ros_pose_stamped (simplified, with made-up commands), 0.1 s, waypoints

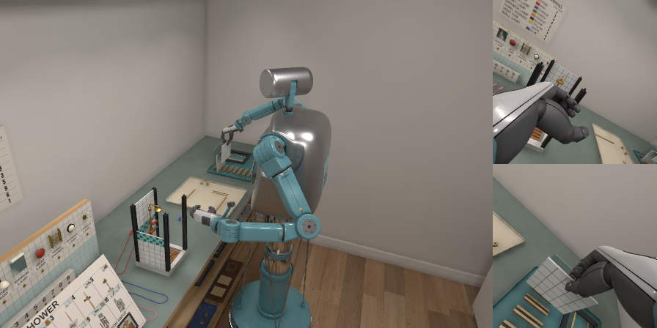R 507 -513 195, 8 0 -100, 100 0 8, 0, tips 15 41 125, 21 55 125, 4 55 125. L 268 315 281, 36 -89 -26, -93 -38 0, 31, tips 15 -23 125, 21 -70 125, 4 -70 125. Base. Camera -260 1431 1125, 27 -85 -46, -94 -33 6
right_pose: {position: {x: 0.5072, y: -0.5128, z: 0.1952}, orientation: {x: 0.705, y: 0.708, z: 0.028, w: 0.028}}
right_gripper: {position: 0.0000}
right_thumb: {thumb_x: 0.0151, thumb_y: 0.0409, thumb_z: 0.1246}
right_index: {index_x: 0.0207, index_y: 0.0552, index_z: 0.1252}
right_middle: {middle_x: 0.0037, middle_y: 0.0551, middle_z: 0.1255}
left_pose: {position: {x: 0.2680, y: 0.3151, z: 0.2812}, orientation: {x: 0.658, y: -0.443, z: 0.505, w: 0.340}}
left_gripper: {position: 0.0313}
left_thumb: {thumb_x: 0.0154, thumb_y: -0.0233, thumb_z: 0.1247}
left_index: {index_x: 0.0209, index_y: -0.0697, index_z: 0.1252}
left_middle: {middle_x: 0.0043, middle_y: -0.0695, middle_z: 0.1252}
base: {forward: 0.0000, left: 0.0000, turn_left: 0.000}

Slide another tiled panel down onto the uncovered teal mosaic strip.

right_pose: {position: {x: 0.5043, y: -0.5047, z: 0.2406}, orientation: {x: 0.708, y: 0.705, z: 0.027, w: 0.028}}
right_thumb: {thumb_x: 0.0161, thumb_y: 0.0539, thumb_z: 0.1200}
right_index: {index_x: 0.0205, index_y: 0.0477, index_z: 0.1225}
right_middle: {middle_x: 0.0041, middle_y: 0.0511, middle_z: 0.1236}
left_pose: {position: {x: 0.2671, y: 0.3150, z: 0.2810}, orientation: {x: 0.659, y: -0.444, z: 0.504, w: 0.338}}
left_gripper: {position: 0.0311}
left_thumb: {thumb_x: 0.0156, thumb_y: -0.0233, thumb_z: 0.1247}
left_middle: {middle_x: 0.0043, middle_y: -0.0693, middle_z: 0.1248}
base: {forward: 0.0002, left: -0.0006, turn_left: 0.000}
